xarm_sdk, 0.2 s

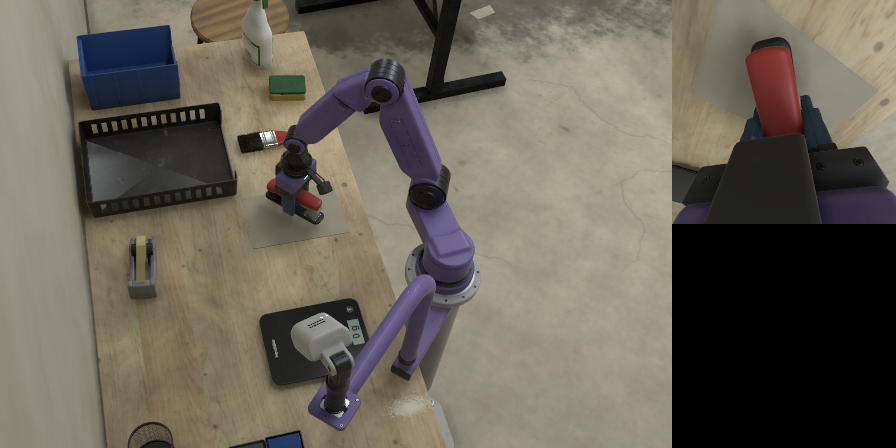R 380 0 54, 0 0 -100, -4 -100 0, 40. Camera -217 1006 1579, 26 -53 -81, -86 -51 6
arm.set_servo_cartesian([379.6, -0.4, 53.8, -179.8, 0.0, -2.5])
arm.set_gripper_position(359)

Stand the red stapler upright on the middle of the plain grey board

arm.set_servo_cartesian([379.4, -2.6, 46.8, -179.9, -0.1, -2.6])
arm.set_gripper_position(267)
